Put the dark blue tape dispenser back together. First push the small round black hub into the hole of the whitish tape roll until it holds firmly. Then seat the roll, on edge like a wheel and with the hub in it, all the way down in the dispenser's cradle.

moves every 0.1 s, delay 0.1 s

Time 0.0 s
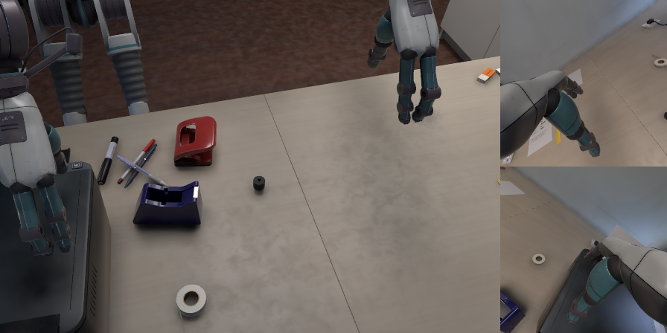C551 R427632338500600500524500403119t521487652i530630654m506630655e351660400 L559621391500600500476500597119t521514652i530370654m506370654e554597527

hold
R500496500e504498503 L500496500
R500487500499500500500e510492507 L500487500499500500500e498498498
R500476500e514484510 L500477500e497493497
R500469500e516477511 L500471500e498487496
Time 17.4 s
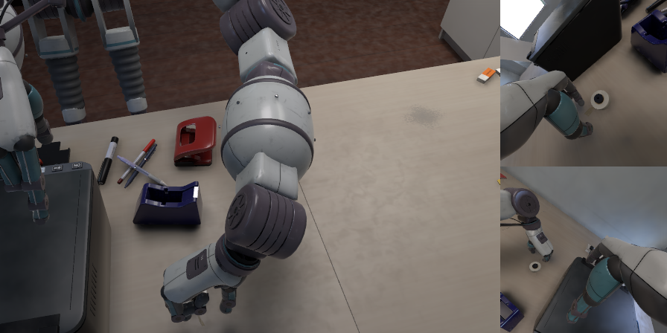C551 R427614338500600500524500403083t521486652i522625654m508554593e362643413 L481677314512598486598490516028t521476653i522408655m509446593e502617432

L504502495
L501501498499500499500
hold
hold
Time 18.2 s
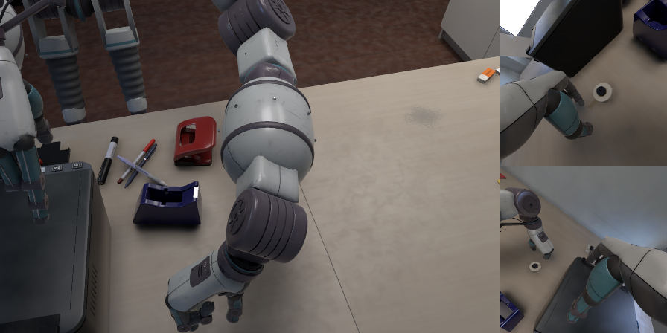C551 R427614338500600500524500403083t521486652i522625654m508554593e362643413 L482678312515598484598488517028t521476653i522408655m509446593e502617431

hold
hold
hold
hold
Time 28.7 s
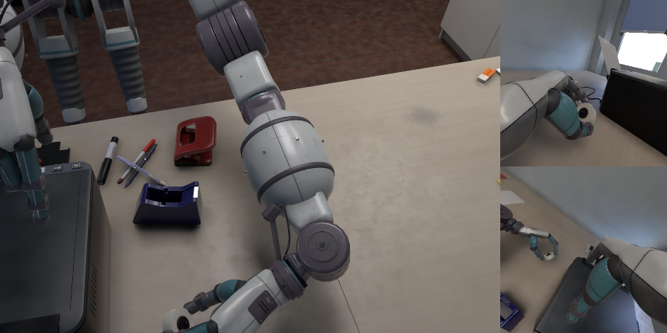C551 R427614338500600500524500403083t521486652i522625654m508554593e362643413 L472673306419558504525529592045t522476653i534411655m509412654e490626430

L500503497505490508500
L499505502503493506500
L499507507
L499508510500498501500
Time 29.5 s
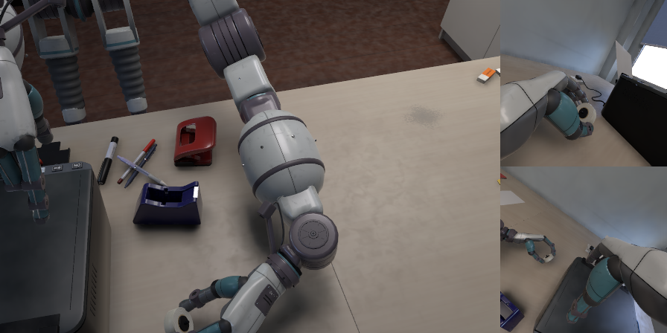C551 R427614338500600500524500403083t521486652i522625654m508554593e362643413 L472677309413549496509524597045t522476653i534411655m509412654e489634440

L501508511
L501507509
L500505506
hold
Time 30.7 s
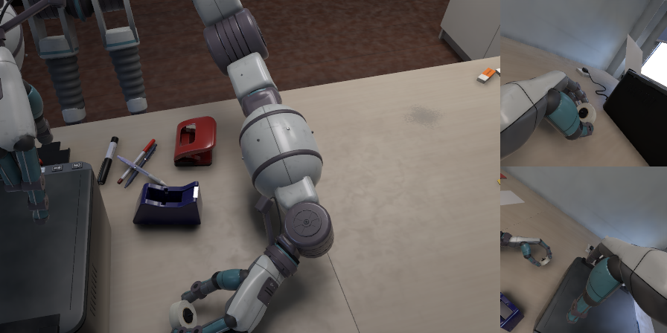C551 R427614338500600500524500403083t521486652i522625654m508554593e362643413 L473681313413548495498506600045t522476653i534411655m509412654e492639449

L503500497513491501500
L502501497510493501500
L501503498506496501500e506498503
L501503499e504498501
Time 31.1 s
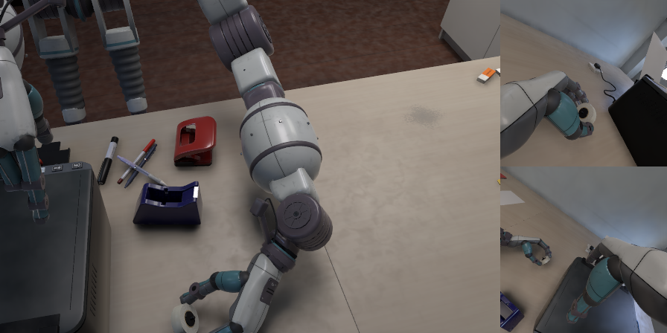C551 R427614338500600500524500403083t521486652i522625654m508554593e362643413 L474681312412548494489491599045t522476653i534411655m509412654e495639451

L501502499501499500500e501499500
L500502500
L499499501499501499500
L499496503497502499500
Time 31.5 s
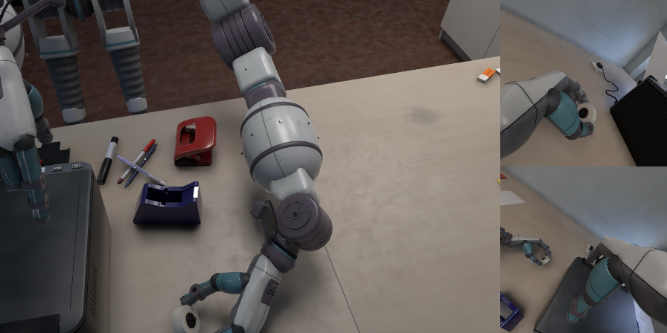C551 R427614338500600500524500403083t521486652i522625654m508554593e362643413 L474682312412548494488491599044t523476653i534411655m509412654e495638451

L499495508495504499500
L499496514494505498500
L499498517493505497500
L499498518493506497500
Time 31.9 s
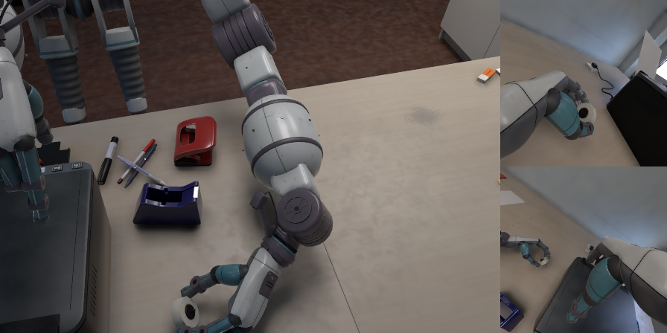C551 R427614338500600500524500403083t521486652i522625654m508554593e362643413 L473681316413550495493498600044t523476653i534411655m509412654e496640453

L499499519494506497500
L499500519494506497500
L498500519494506497500
L498497519494507497500
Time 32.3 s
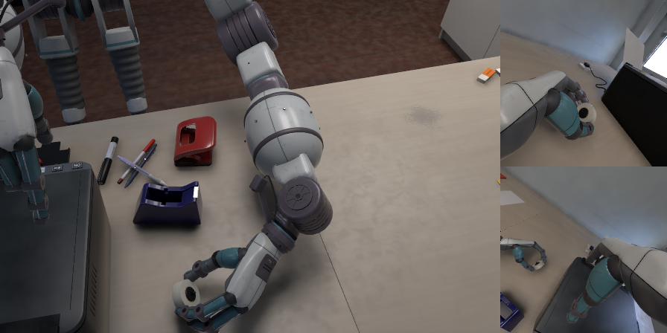C551 R427614338500600500524500403083t521486652i522625654m508554593e362643413 L473680324416554497501507600044t523476653i534411655m509412654e497642460

L497488518495507496500t500481496i499510498m499510497
L497481516497507496500
L497477512499506496500
L498481509500505497500
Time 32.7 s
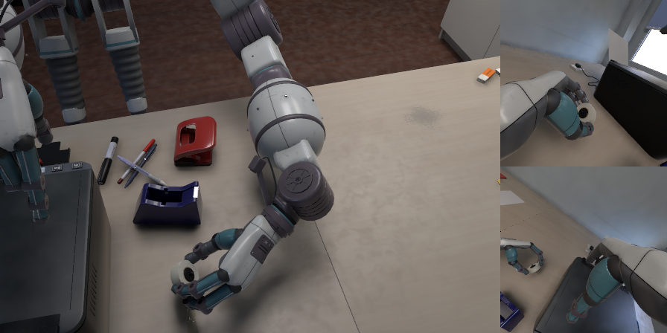C551 R427614338500600500524500403083t521486652i522625654m508554593e362643413 L472675331419559501511513599044t522476653i534411655m509412654e500643466

L499489505
L500496502500502500500
hold
hold
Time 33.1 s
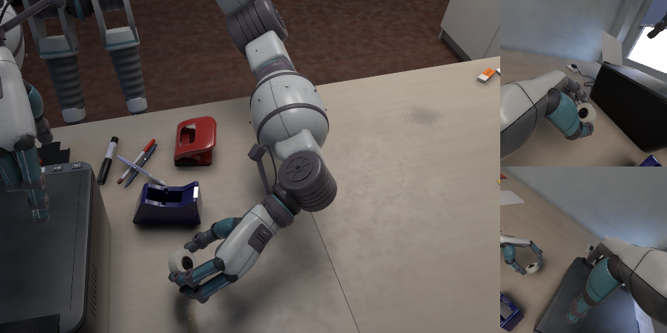C551 R427614338500600500524500403083t521486652i522625654m508554593e362643413 L472671333420560504515513598044t522476653i534411655m509412654e503642467

hold
R504500507498498499500t500503501i499496501e490502499 L499495504501502500500
R508500515496496497500t500506501i499493500e479504498 L498488508502505500500
R513501525493493496500t500510501i500490500e467506498 L498480513502509500500
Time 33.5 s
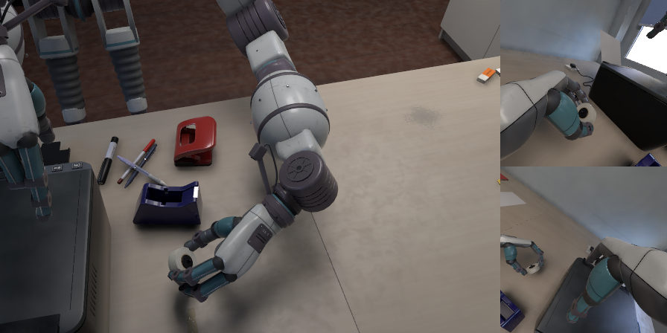C551 R429614341501600497526497404078t522489653i521621655m508554593e358644412 L471669335421560507518512598044t522476653i534411655m508412654e504641467

R517501532490490494500t500511500i500491499e459506498 L497474518503512501500
R520501538488489493500t500511500i500491500e455504498 L498469522503514501500
R521501540488488493500t500510500i500491500e455500496 L497468524504515501500
R521501541489487493500t500510500i500490500e460500498 L497469525504516501500
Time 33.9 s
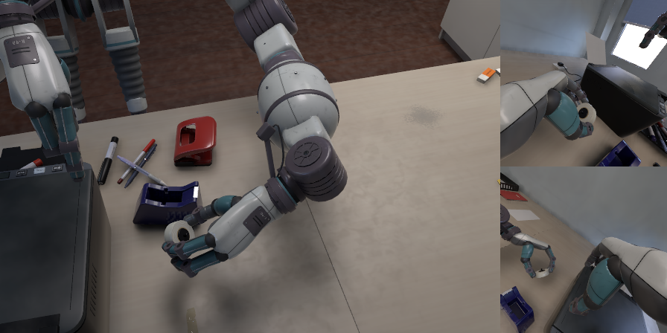C551 R437614354510598482539479410058t522503653i521609655m508554593e341645411 L470658344423559524535508593044t522476653i534411655m508412654e509636466

R521502541489487492500t500511500i500496500e471506507 L496471525504517501500
R522502541489487492500t500505500i500496500e480512517 L495475526504517501500
R523502541488488492500t500504500e485514521 L496476526504517501500
R523502540488488492500 L496477526504516501500
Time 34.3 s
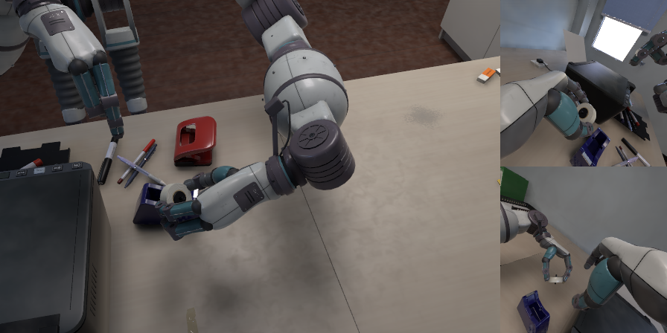C551 R445615368522593470550463421047t522511653i521603655m508554593e333647413 L469648353429557541552505585044t522476653i534411655m508412654e512633464

R523508536489488493500t500510500i501491500m500500498 L495479525504516501500
R522516521491490495500t500502500i500499500m500501500 L495481522504515501500
R520525506494494496500t500505500i500495500m500500499 L496484519504513500500e505490493
R516527496t499497500i499504500m500500501 L497489515503510500500e505492495
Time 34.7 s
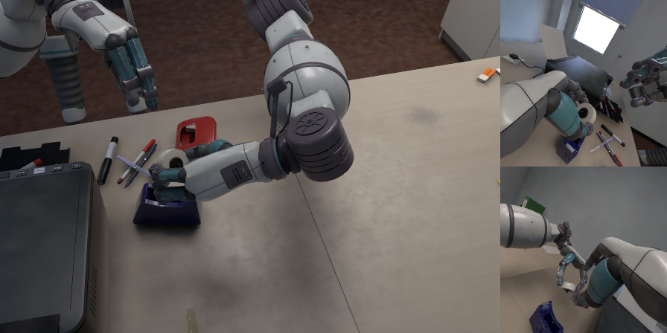C551 R456620379534585461556448436039t522517653i522598655m508555592e327652423 L467640365440554559570501571044t522476653i534411655m508412654e515629461

R511520494t500498500 L499490510502507500500
R505511496m500500501 L499495506
R501504498t500499500
hold
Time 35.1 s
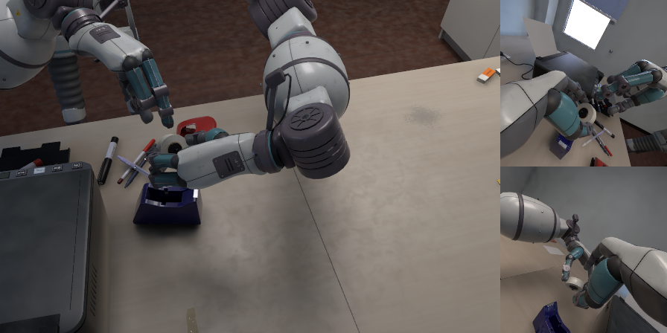C551 R459625378535585461556447436042t522515653i521601655m508554593e326654425 L467637368444554563574499567044t522476653i534411655m508412654e516627460

hold
hold
R503508497498499499500
R506516494497499498500
R508523492497499498500e492503507
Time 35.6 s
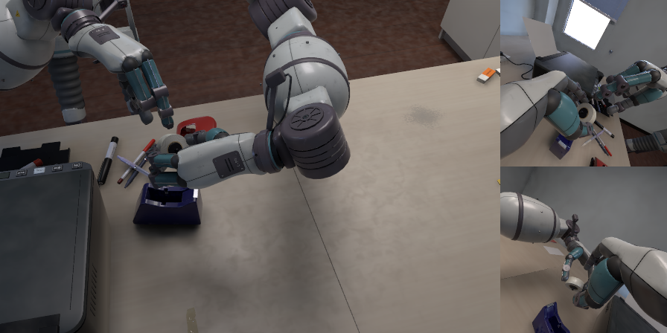C551 R459626377536584460556446437042t521515653i521601655m508554593e326654425 L467637368444553563574499567044t522476653i534411655m508412654e516627460

R509522492497499498500e493503506
R508520492e496502506
R506517493499500499500e498502506
R502511498e497502505
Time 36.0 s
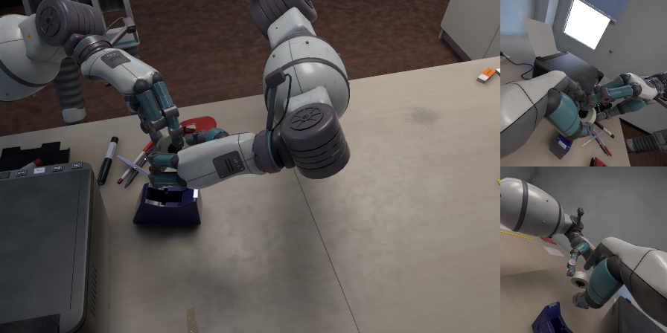C551 R463636374538582457556443440042t521515653i521601655m508554593e323655428 L467637368444553563574499567044t522476653i534411655m508412654e516627460

R497509503
R495506505
R495505505
R495505506
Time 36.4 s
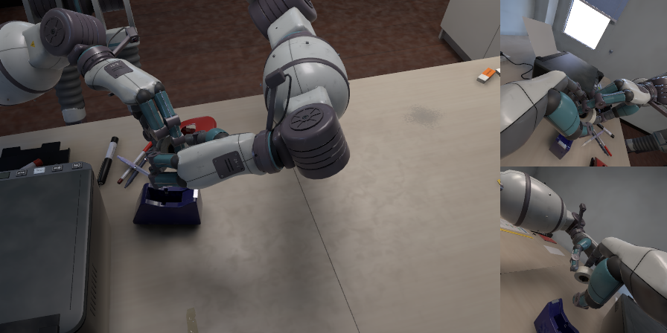C551 R462639374538582457555442440044t521515653i521603655m508554593e321656431 L467637368444553563574499567044t522476653i534411655m508412654e516627460

R495506505
R496504503i501494500
R498503501i501492500
Ri501490500
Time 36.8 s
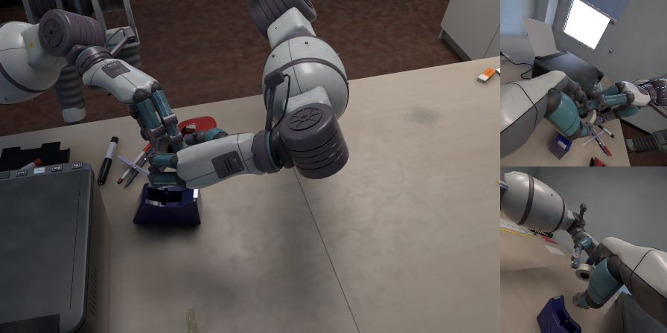C551 R461640376539581457555442440046t521515653i521608655m508554593e320656432 L466637368444553563574499567044t521476653i534411655m508412654e516627460

Ri501488500
Ri501487500
Ri501486499 Lt502481497i498511498
Ri501486499
Rt500501500i500494500
R502499497t500504500i500500501
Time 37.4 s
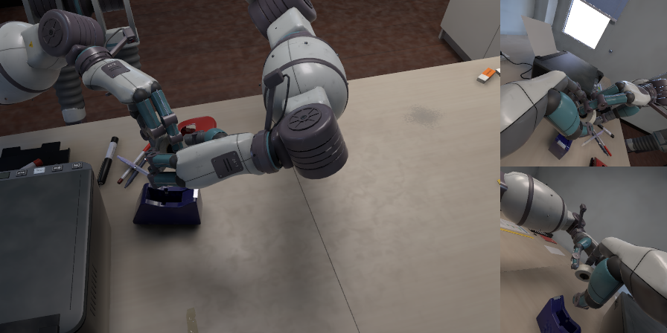C551 R461640376539581457555442440045t521515653i522605654m508554593e320656432 L466637369444553563575499567044t522476653i534411655m508412654e516628460

R505495493t500508500i500501500
R507489493t500510500
R506485496500500500500t500501500i500496500
R504483500t501509499i501485500m500500497
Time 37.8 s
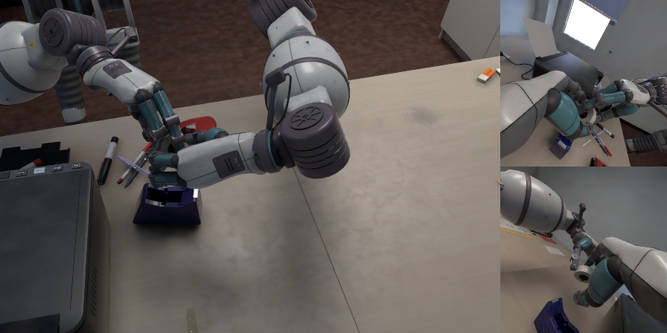C551 R463637374538582457555442440037t521523653i521606654m508554593e323655429 L467637368444553563574499567044t522476653i534411655m508412654e516627460

R501484502t500498500i500498500m500500501
R500489502t500502500i500499500m500500501e502497493
Rt500501500i499500500e500498495
Ri500493500
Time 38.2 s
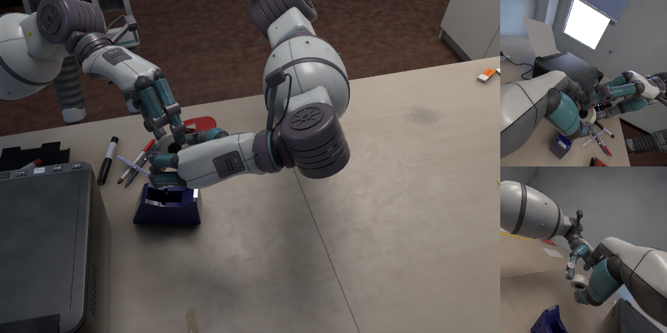C551 R463632374539582457555442440033t521524653i522600655m508554593e325654427 L467637368444553563574499567044t522476653i534411655m508412654e516627460

Ri500490500
Rt500508499i501491499m500500499
Rt500499500i500499500m500500499
Rt500501500i500499500m500500501
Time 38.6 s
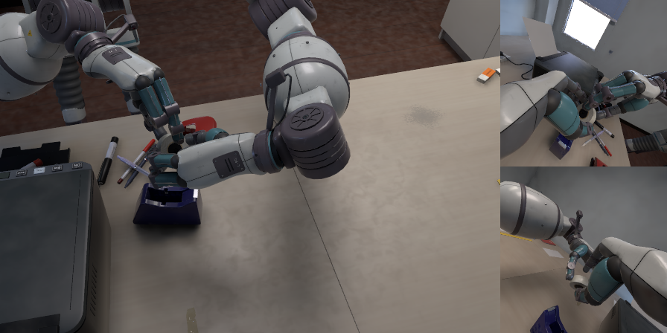C551 R463632374539582457555442440025t522527653i522591654m508554593e325654427 L467637368444553563574499567044t522476653i534411655m508412654e516627460

Rt500501501i500497501m500500501
hold
Rt500503500i501495500
Rt500505500i501494500
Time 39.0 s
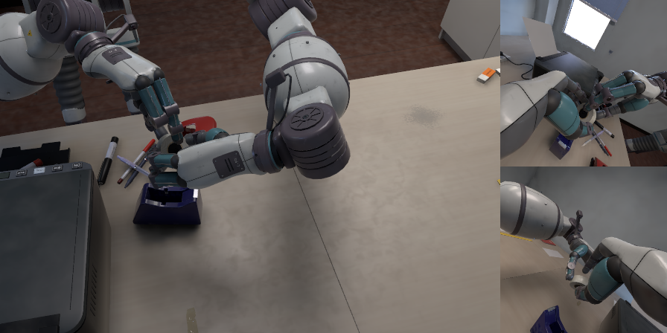C551 R463632374539582457555442440020t522530653i522587655m509554593e325654427 L467637368444553563574499567044t522476653i534411655m508412654e516627460

Ri501494500
Ri500495500
Rt499504500i500494500
Ri500494500
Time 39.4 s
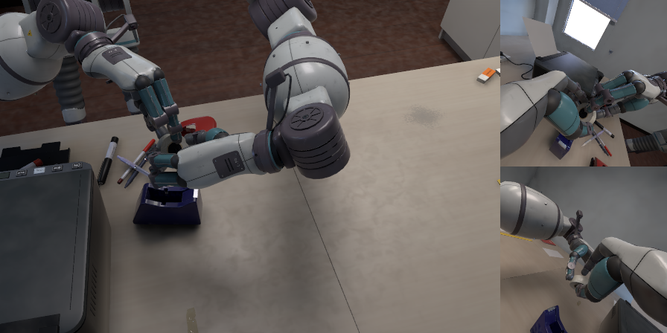C551 R463632374539582457555442440012t522535653i523580655m509554593e325654427 L467637368444553563574499567044t522476653i534411655m508412654e516627460

Rt500504500i501494500
Rt500504500i501494500
Rt500505500i501494500
Rt500502499i500497499
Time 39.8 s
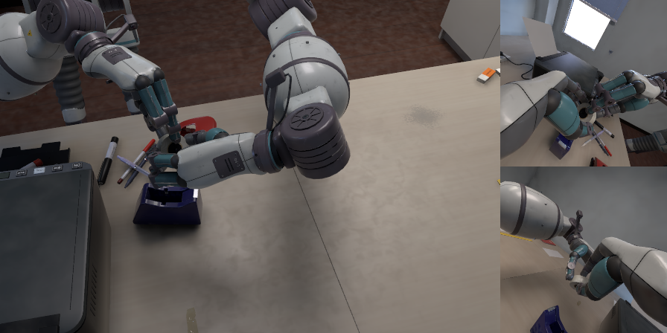C551 R463632374539582457555442440006t521538654i524575656m508554593e325654427 L467637368444553563574499567044t522476653i534411655m508412654e516627460

Rt501506498i501493497m500500497
Rt501511497i502489496m500499496
Rt501512497i502488496
Rm500500496
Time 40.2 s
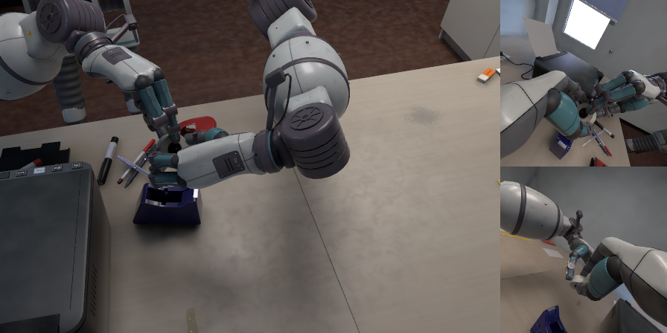C551 R463632374539582457555442440004t521539653i524574655m509554590e325654427 L467637368444553563574499567044t522476653i534411655m508412654e516627460

R500500500m500500496
Rm500500496
Rm500500496
Lt500482497i499510498m500508498
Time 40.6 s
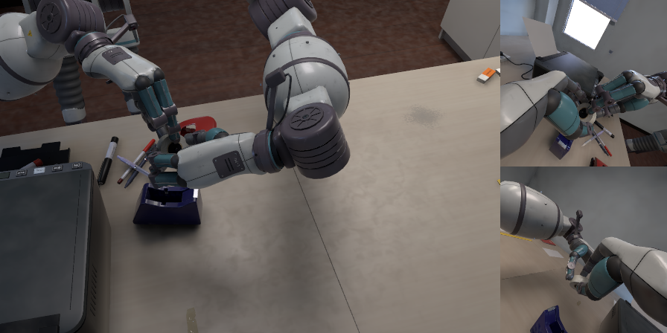C551 R463632374539582457555442440004t521539653i524574655m509554585e325654427 L467637368444553563574500567044t522476653i534411655m508412654e516627460

Rm500500496 Lt500491499i500505499m500504499
Lt501500500i499500500m500501500
Rm500500496 Lt500501500i500499500m500499500
hold
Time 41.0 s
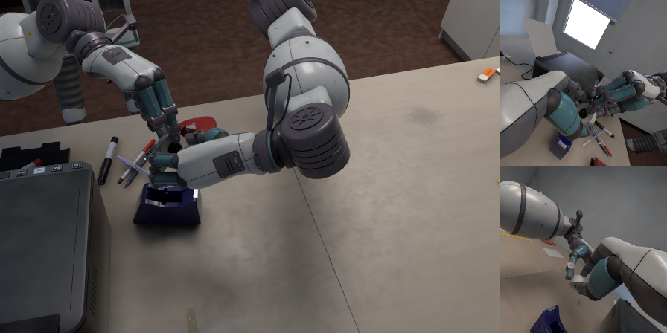C551 R463632374539582457555442440004t521539653i524574655m509554581e325654427 L467637368444553563574499567047t522478654i534410655m508412655e516627460

Rm500501498 Lt499500500i500499500m500499500
Lt500501500i500498500m500498500
Lt500505500i500494500m500494500
Lt500508500i500491500m500489500
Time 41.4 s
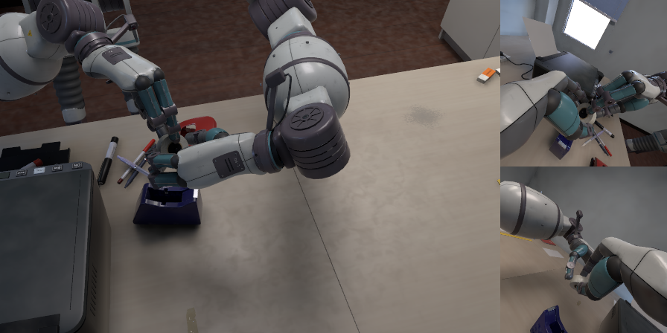C551 R463632374539582457555442440005t521539653i524574655m509555579e325654427 L467637368444553563574499567052t522480654i534407655m508409655e516627460

Lt500509500i500490500m500488500
Lt499505500m501492500
hold
hold
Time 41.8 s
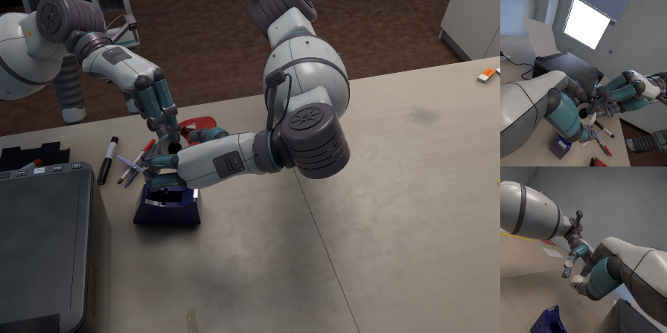C551 R463632374539582457555442440005t521539653i524574655m509555579e325654427 L467637368444553563574499567070t521488654i534397655m509397655e516627460

L501499499
L503496496
L509491490
L517485482
R500499500501502500500 L530489479e505480478
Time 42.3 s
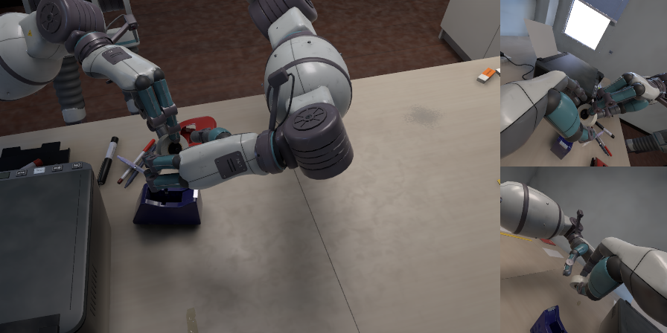C551 R463632374539582457555442440005t521539653i524574655m509555579e325654427 L468635366444553563574499567070t521488654i534397655m509397655e516626458

R499497501504504501500 L542501481e512472480
R499495502507507502500 L546511487e513475485
R498492503510511502500 L540514493e508483489
R497495502512513503500 L526513497
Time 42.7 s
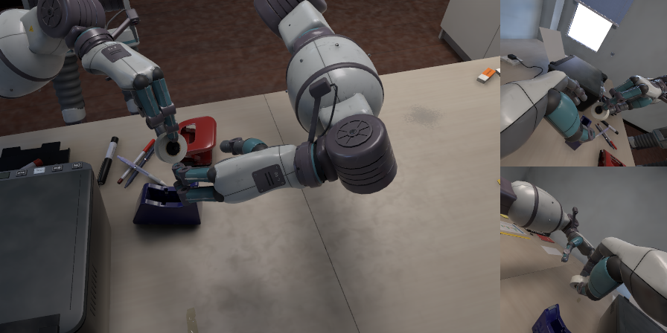C551 R463631374536584459553446435005t521539653i524574655m509555579e329655428 L483634359443553563574500567070t521488654i534397655m509397655e520617450

R497496500513514503500 L514507499
R497500497513514503500t503512497m500501500e533499500 L505502499
R497505496513514503500e525493490
R497507493512514504500e522492487
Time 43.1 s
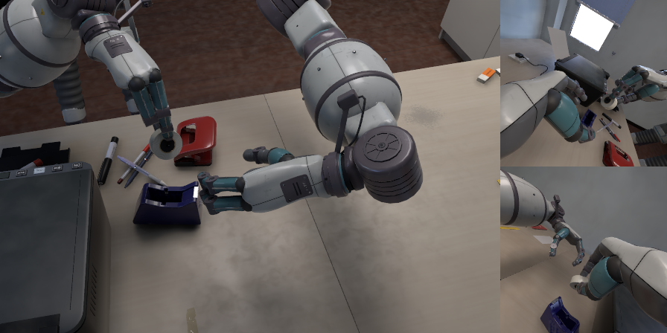C551 R461630375526592471538462416005t521539653i524574655m509555579e344656429 L491638358443553563574500567070t521488654i534397655m509397655e520614448

R497508493512514504500e525495495
R497507494512514503500e528498502
R497507495513514503500 L501500501
R497507494513514503500e526494498
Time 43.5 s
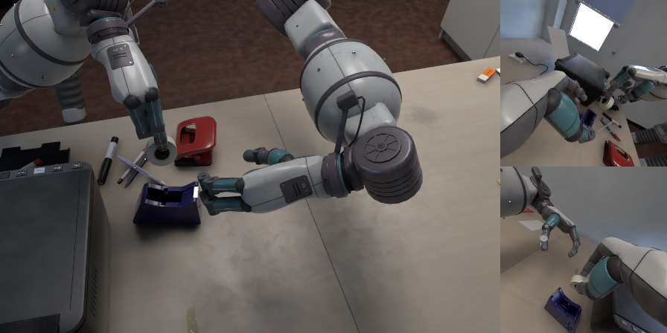C551 R459634373518597481524477406005t522539653i524574655m509556579e351655428 L491638358444553563574499567070t521488654i534397655m509397655e520614448

R497507493512514504500e519490488
R497511493511512503500e512491487
R497519494509510503500e504495492
R498527497506506502500e492498493
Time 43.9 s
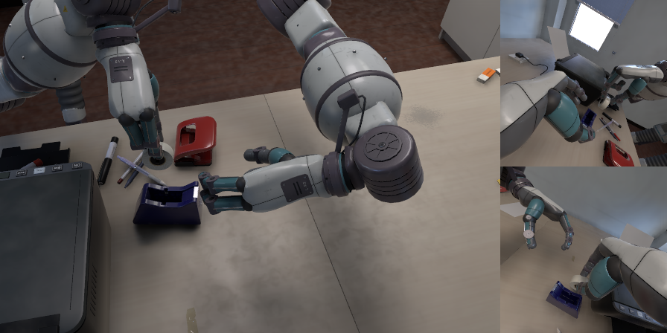C551 R458637371512599495507494400005t522539653i524574655m509556579e359652426 L491638358444553563574500567070t521488654i534397655m509397655e520614448

R499527498502503501500e486499494
R499527499e485503501
R500526500e489506507
R500525500e490506508
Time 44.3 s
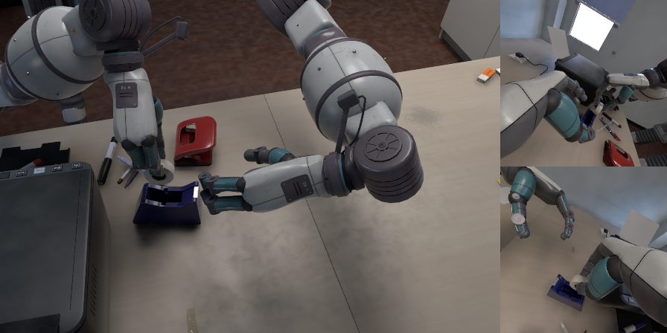C551 R457649370510599500501500400005t522539653i524574655m509556579e354652425 L491638358444553563574499567070t521488654i534397655m509397655e520614448

R500523501
R500516501
R500507501
hold
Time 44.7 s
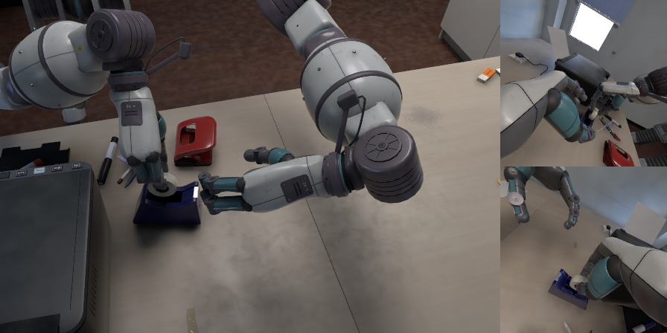C551 R457657370510599500501500400005t522539653i524574655m509556579e352654428 L491638358444553563574499567070t521488654i534397655m509397655e520614448

hold
hold
R499503499501501500500t501508498i501492498
R499505499t501506498i501494498
R499509499501501500500t501505499i501495499m500500501
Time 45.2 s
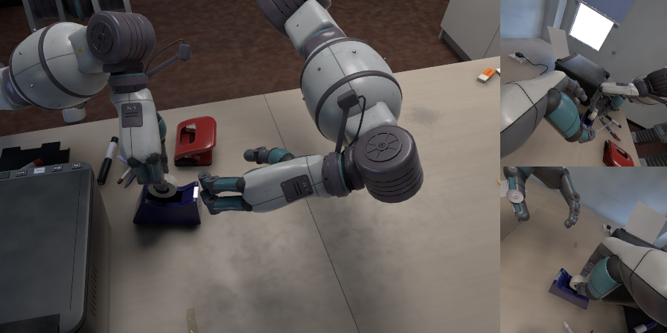C551 R457658370511599501500501400005t522539653i524574655m509556579e352654428 L491638358444553563574499567070t521488654i534397655m509397655e520614448

R500511500t501504499i501496499m500499502
R499512500t501503499i500497499m500499504
R499510500i500497499m500499505
R500508499t501502499m500500505
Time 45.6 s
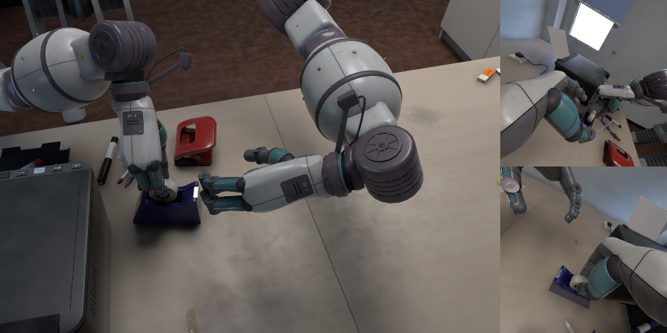C551 R457662370510599501499501400006t522539653i524575655m509555581e351655429 L491638358444553563574499567070t521488654i534397655m509397655e520614448

R500507499t500502500i500498500m500500504
R500504500m500500503
Rt500502500m500500503
hold
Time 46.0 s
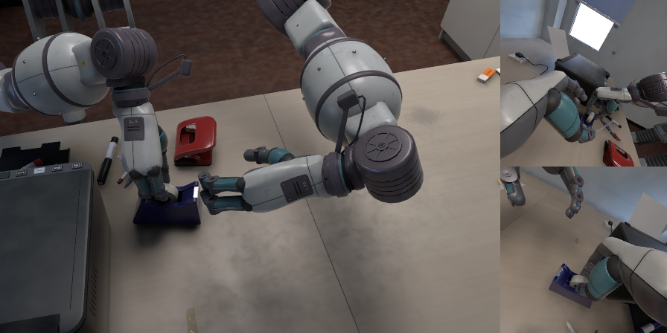C551 R457665370511599501499501400006t522538653i524575655m509555586e350656430 L491638358444553563574499567070t521488654i534397655m509397655e520614448

Rm500500502
hold
Rm500500501
R501501499m500500501
hold
R501501500
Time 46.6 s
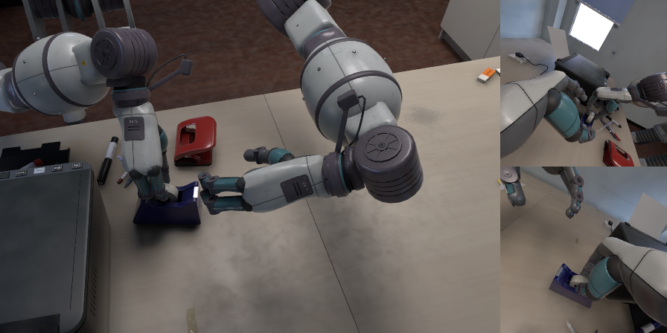C551 R457665370511599501499501400006t522538653i524575655m509554589e350656430 L491638358444553563574499567070t521488654i534397655m509397655e520614448

R501501500
R501501500
R500501500
R500502500
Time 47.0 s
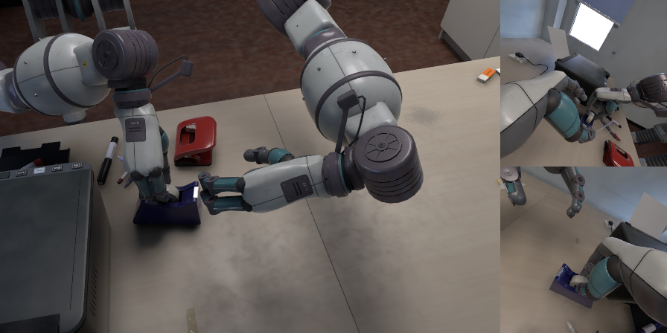C551 R457665370511599501499501400006t522538653i524575655m509554590e351656431 L491638358444553563574499567070t521488654i534397655m509397655e520614448

R500504500
R500505500
R499504500
R499502500
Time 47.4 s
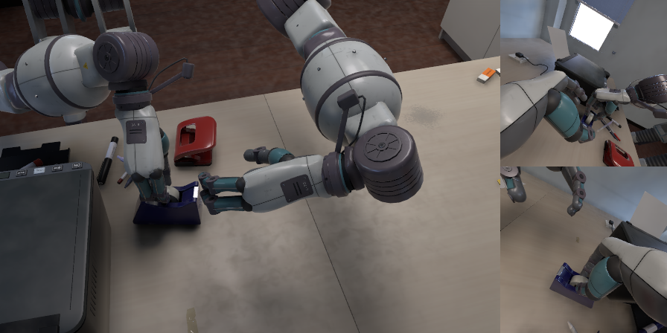C551 R457666370511599501499501400006t522538653i524575655m509554590e350656431 L491638358444553563574499567070t521488654i534397655m509397655e520614448

hold
hold
Rt500501500i500499500
Rt499500500i500499500
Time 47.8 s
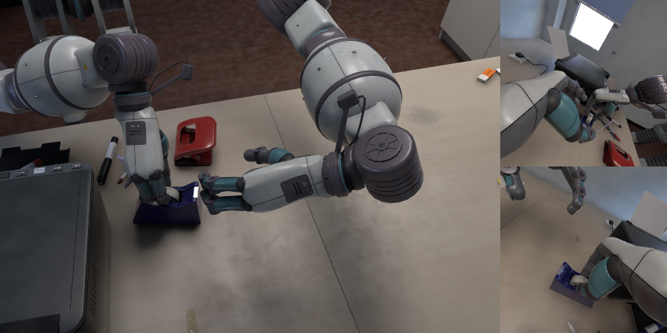C551 R457667370511599501499501400006t522538653i524575655m509554590e350656431 L491638358444553563574499567070t521488654i534397655m509397655e520614448

Rt500499500i500501500
hold
Rt501499500i500502500
Rt501498500
